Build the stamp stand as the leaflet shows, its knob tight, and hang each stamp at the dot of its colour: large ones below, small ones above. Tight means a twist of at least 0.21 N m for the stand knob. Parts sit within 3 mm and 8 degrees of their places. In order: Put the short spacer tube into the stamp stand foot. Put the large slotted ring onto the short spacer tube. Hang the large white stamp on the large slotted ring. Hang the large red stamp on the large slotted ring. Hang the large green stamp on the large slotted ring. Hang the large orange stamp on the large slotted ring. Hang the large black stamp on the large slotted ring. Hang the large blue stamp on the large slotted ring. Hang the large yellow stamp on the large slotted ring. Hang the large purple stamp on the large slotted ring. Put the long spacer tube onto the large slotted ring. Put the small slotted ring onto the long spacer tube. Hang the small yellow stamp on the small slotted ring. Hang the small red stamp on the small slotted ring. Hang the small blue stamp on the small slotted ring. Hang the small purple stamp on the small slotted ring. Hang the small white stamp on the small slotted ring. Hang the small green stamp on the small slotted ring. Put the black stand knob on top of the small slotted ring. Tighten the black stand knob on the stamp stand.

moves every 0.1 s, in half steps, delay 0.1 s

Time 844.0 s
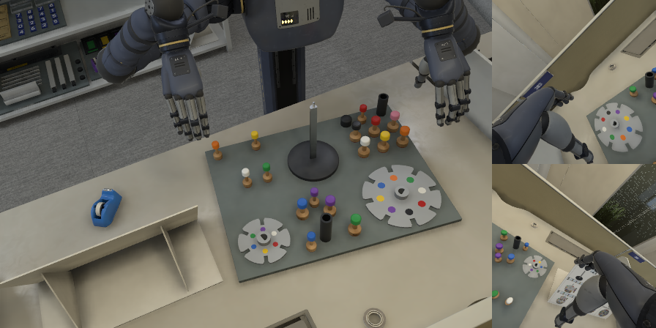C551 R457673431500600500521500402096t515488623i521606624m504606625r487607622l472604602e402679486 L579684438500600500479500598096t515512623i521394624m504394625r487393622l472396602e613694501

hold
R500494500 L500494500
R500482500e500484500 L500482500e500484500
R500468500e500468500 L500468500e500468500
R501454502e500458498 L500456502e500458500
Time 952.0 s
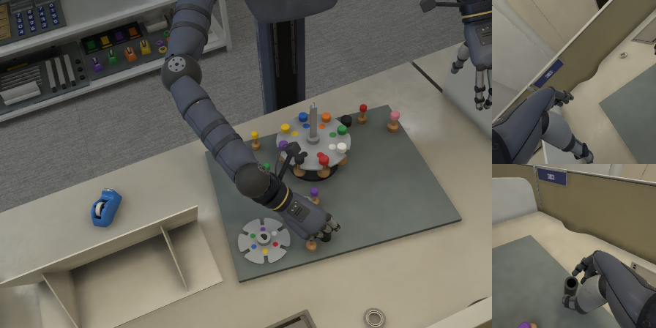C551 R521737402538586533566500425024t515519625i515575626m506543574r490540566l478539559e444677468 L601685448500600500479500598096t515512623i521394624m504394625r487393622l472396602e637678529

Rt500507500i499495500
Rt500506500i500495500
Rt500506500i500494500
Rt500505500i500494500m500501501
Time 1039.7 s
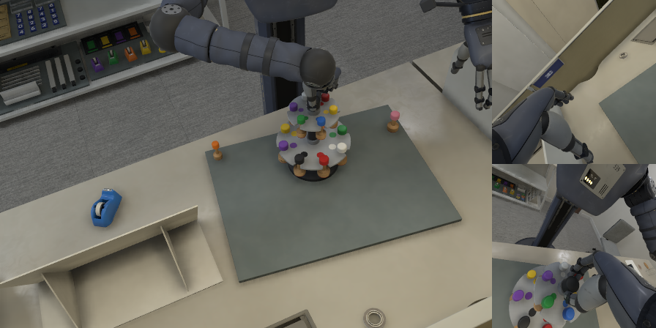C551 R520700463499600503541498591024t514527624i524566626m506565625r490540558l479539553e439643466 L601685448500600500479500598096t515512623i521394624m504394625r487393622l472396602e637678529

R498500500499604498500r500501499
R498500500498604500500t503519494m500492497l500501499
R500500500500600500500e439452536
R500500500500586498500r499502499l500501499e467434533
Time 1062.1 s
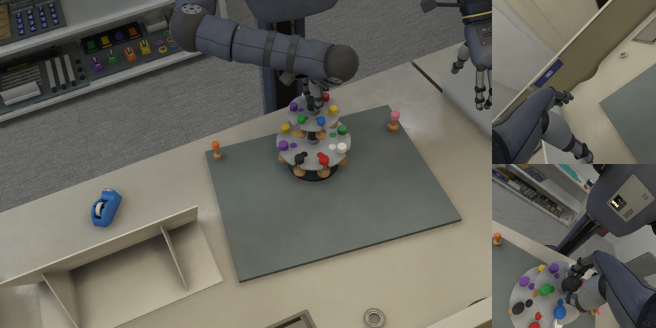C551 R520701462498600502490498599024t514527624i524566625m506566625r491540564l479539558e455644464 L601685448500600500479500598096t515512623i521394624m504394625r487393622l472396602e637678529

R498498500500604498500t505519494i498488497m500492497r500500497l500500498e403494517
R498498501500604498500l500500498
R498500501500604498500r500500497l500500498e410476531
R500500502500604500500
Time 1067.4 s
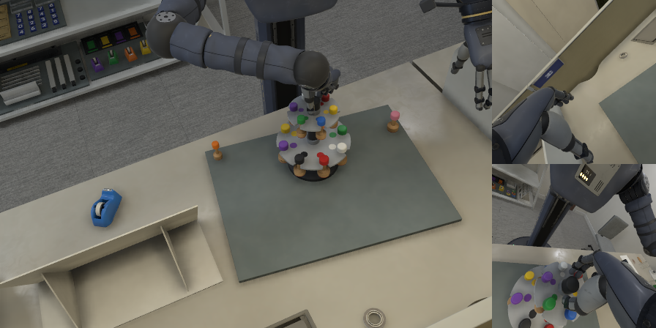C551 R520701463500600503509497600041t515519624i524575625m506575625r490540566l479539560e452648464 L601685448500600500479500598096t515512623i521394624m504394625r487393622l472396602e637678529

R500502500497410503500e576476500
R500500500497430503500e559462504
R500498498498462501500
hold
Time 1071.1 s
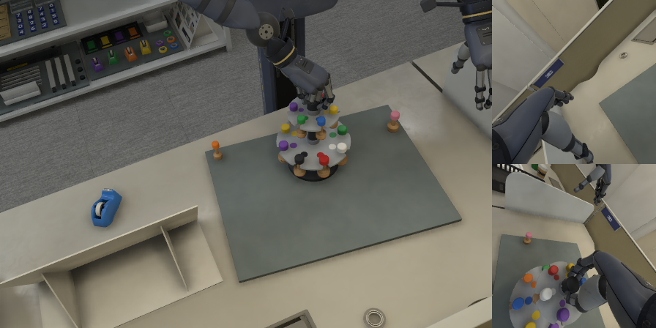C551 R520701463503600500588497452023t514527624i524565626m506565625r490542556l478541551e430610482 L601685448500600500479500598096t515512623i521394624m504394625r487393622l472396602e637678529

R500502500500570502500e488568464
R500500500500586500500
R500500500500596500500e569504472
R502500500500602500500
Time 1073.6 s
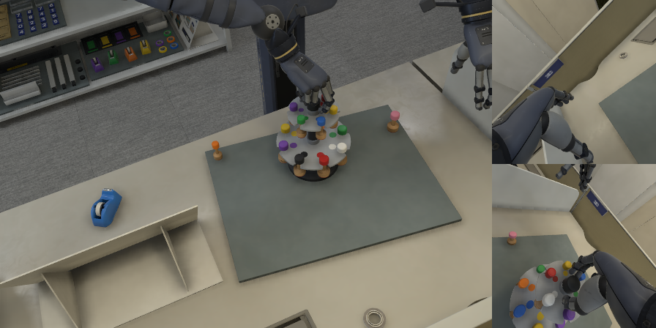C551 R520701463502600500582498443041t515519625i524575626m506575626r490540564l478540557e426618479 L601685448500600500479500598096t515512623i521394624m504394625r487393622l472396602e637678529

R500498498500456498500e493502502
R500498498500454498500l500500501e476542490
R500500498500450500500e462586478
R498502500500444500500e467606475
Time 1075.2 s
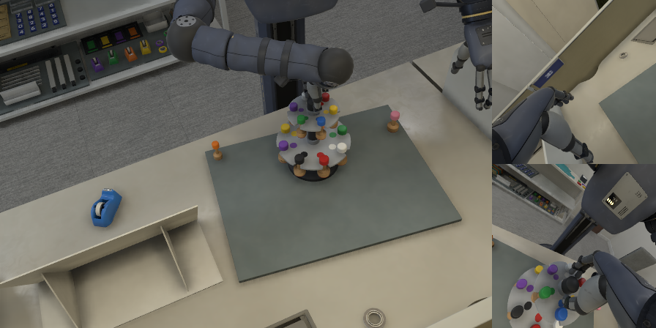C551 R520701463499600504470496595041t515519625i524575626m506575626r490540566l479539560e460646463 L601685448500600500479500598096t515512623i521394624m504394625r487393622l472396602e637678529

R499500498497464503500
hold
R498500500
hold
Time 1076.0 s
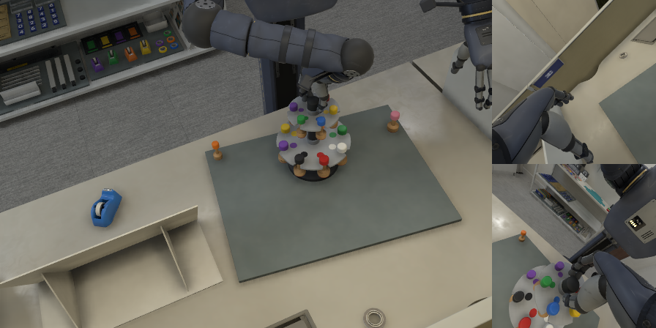C551 R520701463497600502450497586030t515524625i524569626m506570626r490540566l479539560e464642464 L601685448500600500479500598096t515512623i521394624m504394625r487393622l472396602e637678529

Rt500505500i500492500m500494500
Rt500500499i500497499m500494500
Rt501511497i499492497m500495497r500500499l500500499
Rt503525492i498486495m500490495r500500497l500500498
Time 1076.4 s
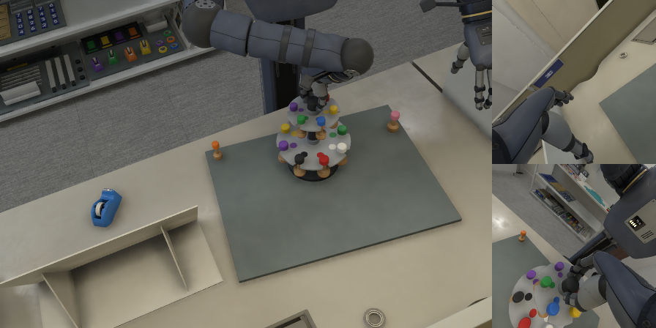C551 R520701463497600502450497586026t515524625i525565627m506566626r490540566l479539560e464642464 L601685448500600500479500598096t515512623i521394624m504394625r487393622l472396602e637678529

Rt504536486i497481493m499485492l501500497
Rt504536486i496481493m499484493r500500497
R500498500500510500500i496480493r500500497l501501497
R500498500500538500500r500500497
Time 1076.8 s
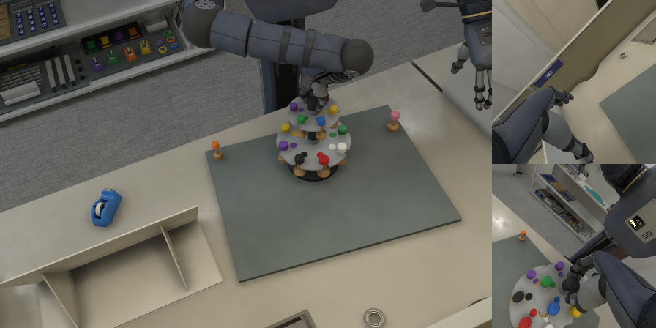C551 R520701463497600502450497586023t515527624i525564626m505565625r490540563l479539557e464642464 L601685448500600500479500598096t515512623i521394624m504394625r487393622l472396602e637678529

R500500500500566500500t504534486r500500497l500500498e455500499
R500500500500576498500r500500497l500500498
R500500500499576498500
R500500500500574500500r500501498l500501498e435496506
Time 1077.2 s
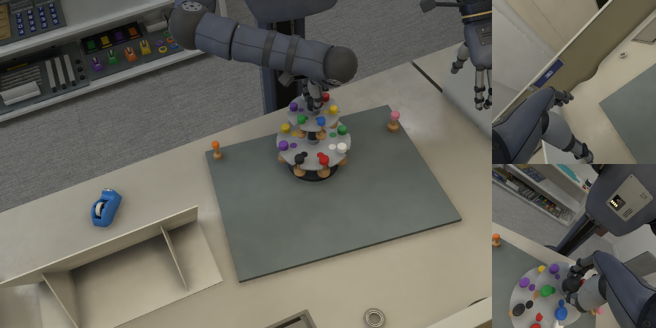C551 R520701463498600503496497600022t514527624i525564626m505565625r491540559l479539554e452643464 L601685448500600500479500598096t515512623i521394624m504394625r487393622l472396602e637678529

R500500500500574500500
R500500498500574500500
R500500498500576498500r499501499l500501499e430488518
R500500498500576498500
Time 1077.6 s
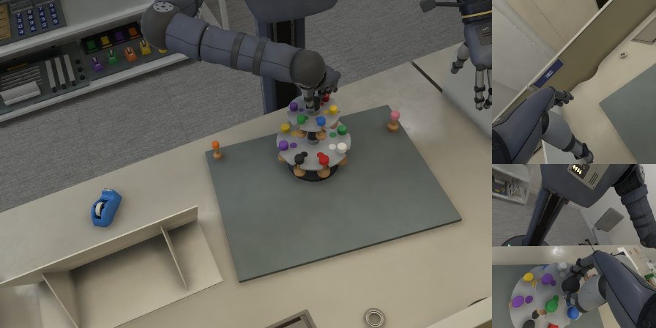C551 R520701463500600503551498586022t514527624i525564626m505565625r491541558l479540552e437641467 L601685448500600500479500598096t515512623i521394624m504394625r487393622l472396602e637678529

R500500500498574500500
R500500500498574500500t506534486m500483492r500501499l500501499e442474527
R500500498500576500500
R500500498500576500500e464452528
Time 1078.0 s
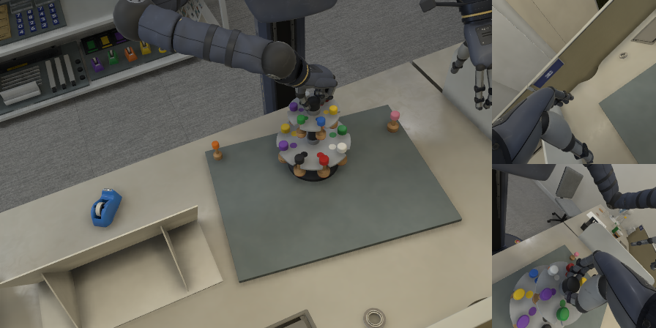C551 R520701463501600502589498545022t513527624i525563626m505565625r490542556l478542551e425636473 L601685448500600500479500598096t515512623i521394624m504394625r487393622l472396602e637678529

R500500498500572498500
R500500498500562498500e496432526
R500498498500546500500
R500498498500524500500e503468511
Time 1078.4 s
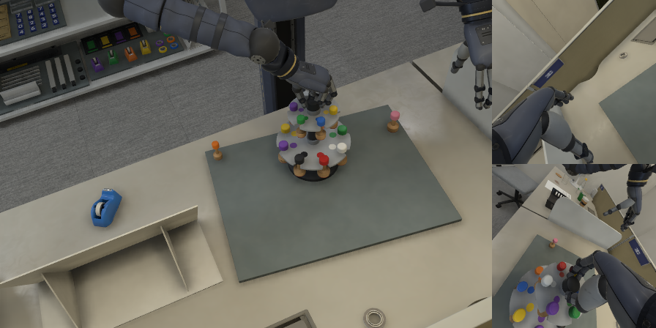C551 R520701463503600502600497497022t512527624i525563626m505565625r490542556l478542551e423622478 L601685449500600500479500598096t515512623i521394624m504394625r487393622l472396602e637678529

Rt509534486r500501499
hold
hold
R500500498500520502500e509476506
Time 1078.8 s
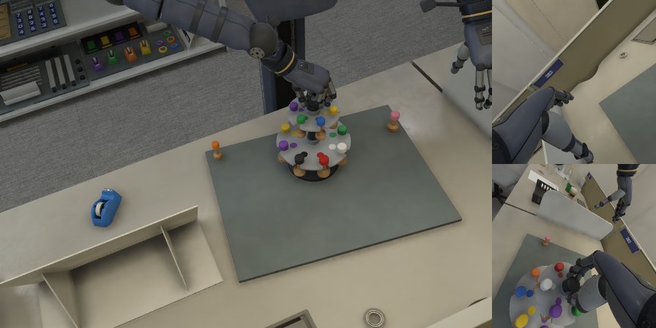C551 R520701463503600502600497491021t512527624i525563626m505565625r490543556l478542551e423622478 L601685448500600500479500598096t515512623i521394624m504394625r487393622l472396602e637678529

R500500498500540502500t511534486i495481492e523448514
R500500498500546502500e523452514
R500500500500544500500e507488504
R499500498500540500500e491520494
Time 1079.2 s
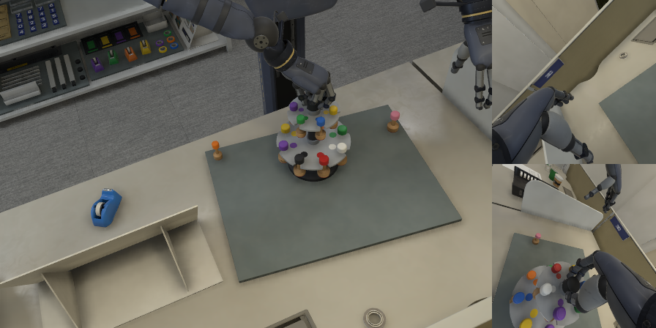C551 R520701463502600500594498465022t512527624i524563626m505565625r490543555l478542551e426615480 L601685449500600500479500598096t515512623i521394624m504394625r487393622l472396602e637678529

R499500498500534500500
R499500498500522500500
R499500498500510500500
Rt512535486
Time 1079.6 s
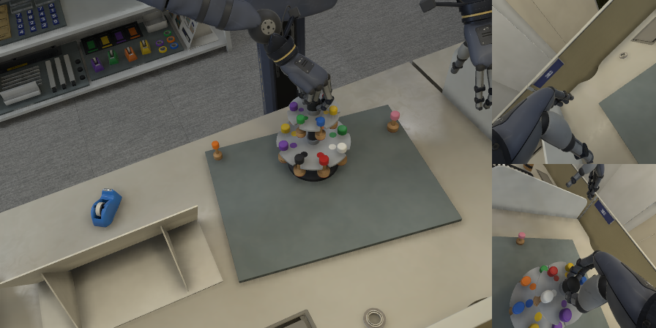C551 R520701463503600500585497447022t512527624i524563626m505565625r490543555l478542551e425618479 L601685448500600500479500598096t515512623i521394624m504394625r487393622l472396602e637678529

hold
R499500498500504500500
R499500498500522500500
R499500498500544500500
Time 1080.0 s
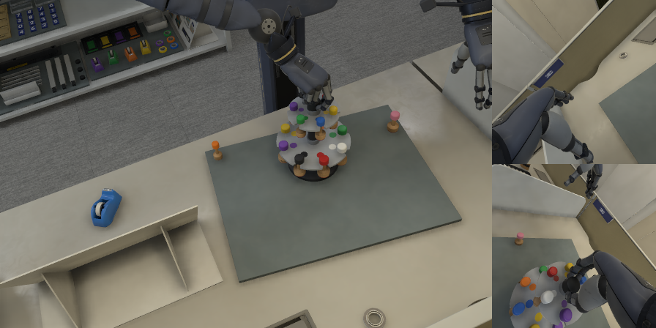C551 R520701463503600500583497445022t512527624i524563626m505565625r490543555l478542551e425619479 L601685448500600500479500598096t515512623i521394624m504394625r487393622l472396602e637678529

R499500498500540500500
Rt513535485i496480492
hold
hold
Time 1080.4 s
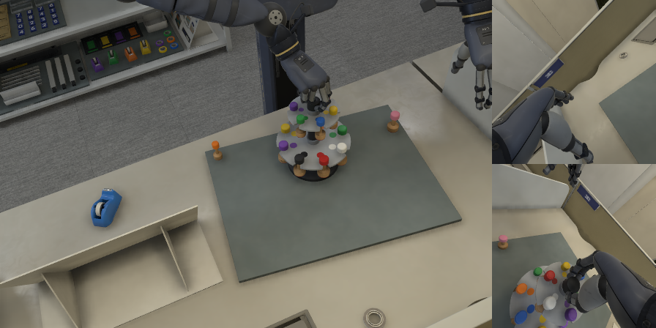C551 R520701463503600499570497429021t512527624i524563626m505565625r490543555l478542551e427620477 L601685449500600500479500598096t515512623i521394624m504394625r487393622l472396602e637678529

R499498498500518500500
R499498498500530500500
R499500498500522500500
Rt515535485
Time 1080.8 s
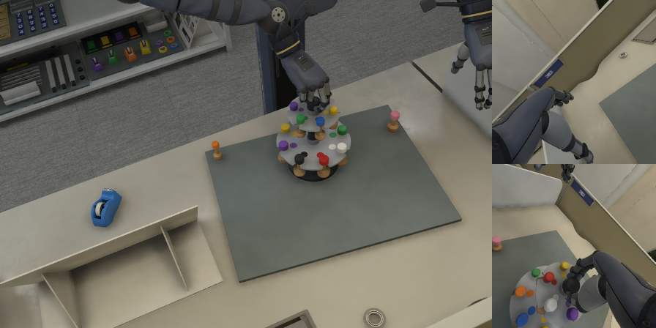C551 R520701463503600499561497421021t512527624i524563626m505565625r490543555l478542551e429621476 L601685448500600500479500598096t515512623i521394624m504394625r487393622l472396602e637678529

R499498498500504502500
hold
hold
R498500500500520500500
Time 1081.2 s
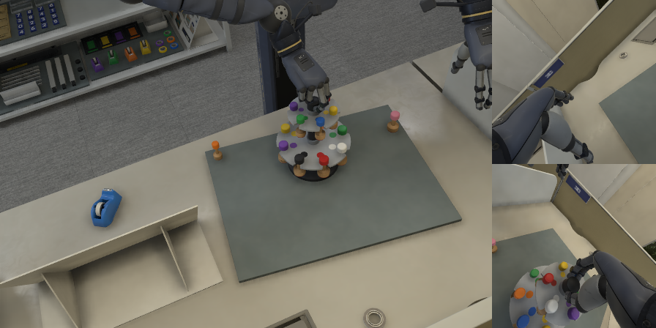C551 R520701463503600499559497420022t513527624i524563626m505565625r490543555l478542551e430620476 L601685448500600500479500598096t515512623i521394624m504394625r487393622l472396602e637678529

R498500500500536500500e533490492
R499500498500528500500
hold
hold
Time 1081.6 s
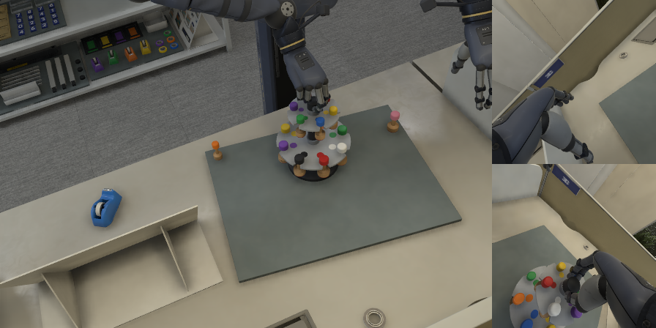C551 R520701463503600498545497411021t513527624i524562625m505565625r490543555l478542551e434619475 L601685448500600500479500598096t515512623i521394624m504394625r487393622l472396602e637678529

hold
Rt512528490i497485495m500487495
Rt504510498i499495499m500496499
Rt500499500i500501500m500501500
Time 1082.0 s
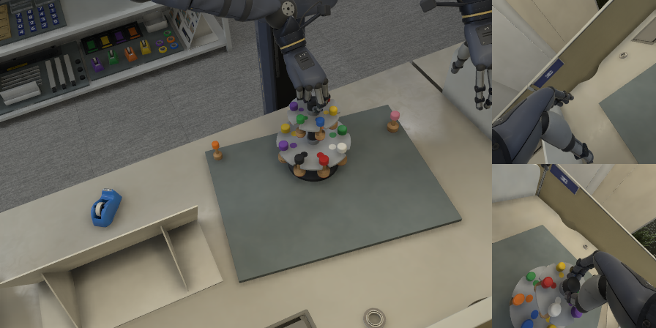C551 R520701463503600498545497411022t513527624i525563626m506566625r490543555l478542551e434619475 L601685448500600500479500598096t515512623i521394624m504394625r487393622l472396602e637678529

Rt500498500i499502500m500502500
R498500500t501497500i499503500m500503500
Rt501497500i499504500m500504500
Rt502491500i500512499m500510500r500499504l500498504
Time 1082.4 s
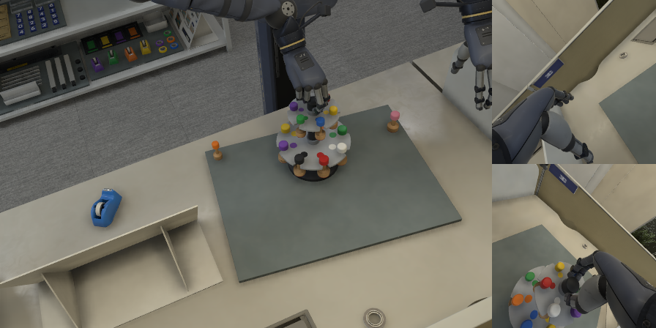C551 R520701462503600498545497411030t513523624i524567626m506569625r490543555l478542551e435619475 L601685448500600500479500598096t515512623i521394624m504394625r487393622l472396602e637678529

Rt502493500i500512499m500507500l500499503
Rt501496500i500507500r500498507l501498506
Rr500499503l500500503
R500496500i500499500m501500500r500500502l500500503
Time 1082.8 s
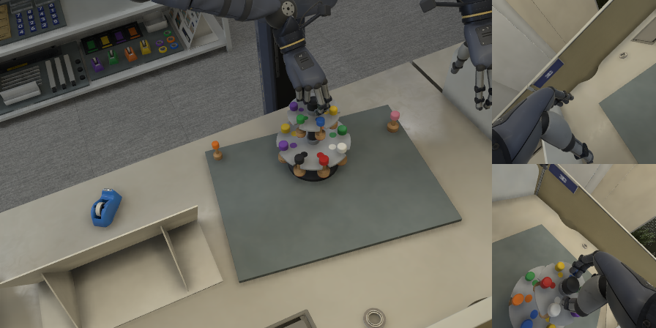C551 R520701462503600498545497410045t515517624i524577626m506576625r490541562l478540556e435619475 L601685448500600500479500598096t515512623i521394624m504394625r487393622l472396602e637678529

R500480500r500500502l500500502
R497462497
R475456484500490502500r500500502
R453458466501480502500r500500502l500500501
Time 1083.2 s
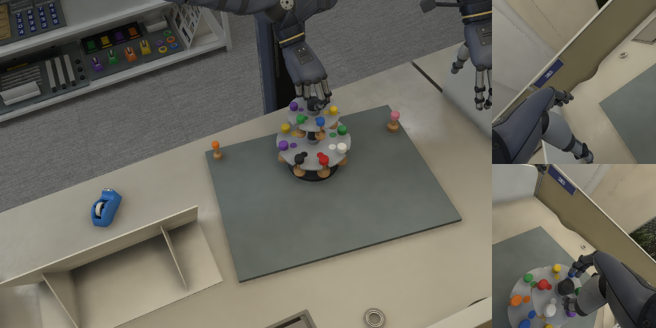C551 R518694461502600498547497412044t514517624i524577625m507576625r490541564l478540558e430616478 L601685448500600500479500598096t515512623i521394624m504394625r487393622l472396602e637678529

R433466448502472500500e404506548
R420474439502466500500
R422478439501466502500l501499501
R431480446500470502500e435548531
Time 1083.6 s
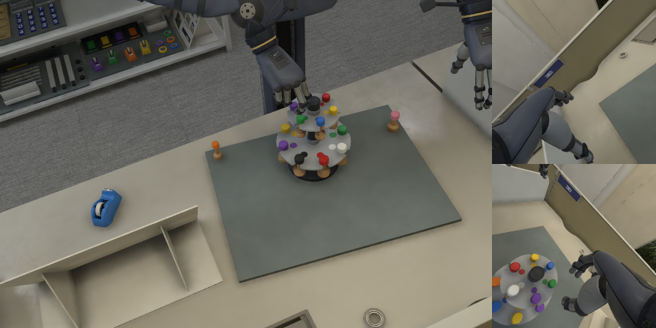C551 R502688449501600500566499425044t514517624i524577625m507576625r490541565l478540559e410620488 L601685448500600500479500598096t515512623i521394624m504394625r487393622l472396602e637678529

R450486459500476502500e454544519
R467492473500484502500
R481494485500492502500
R491496494500496502500
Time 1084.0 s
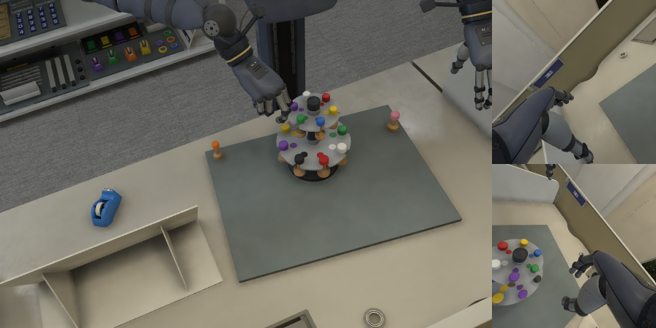C551 R494686442501600500575500434044t514517624i524577625m507576625r490541566l479539560e403626491 L601685448500600500479500598096t515512623i521394624m504394625r487393622l472396602e637678529

R496500499
R498500500
hold
R500500500
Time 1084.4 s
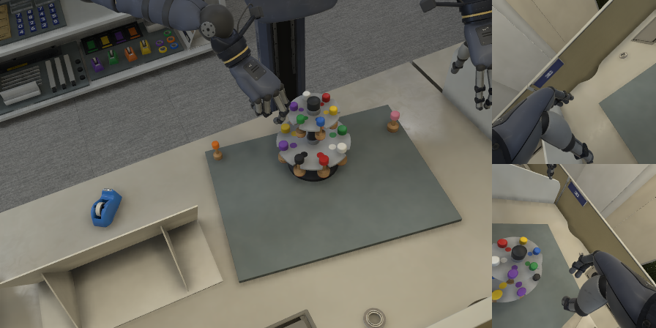C551 R493686442500600500576500434044t514517624i524577625m507576625r490541566l479539560e402627492 L601685448500600500479500598096t515512623i521394624m504394625r487393622l472396602e637678529

hold
hold
hold
hold
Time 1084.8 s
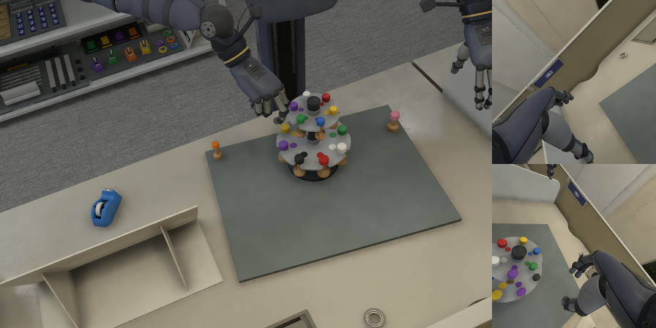C551 R493686442500600500576500434044t514517624i524577625m507576625r490541566l479539560e402627492 L601685448500600500479500598096t515512623i521394624m504394625r487393622l472396602e637678529

hold
hold
hold
hold
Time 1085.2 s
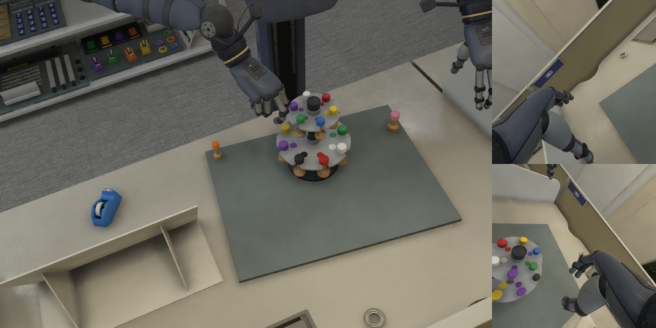C551 R493686442500600500576500434044t514517624i524577625m507576625r490541566l479539560e402627492 L601685448500600500479500598096t515512623i521394624m504394625r487393622l472396602e637678529

done
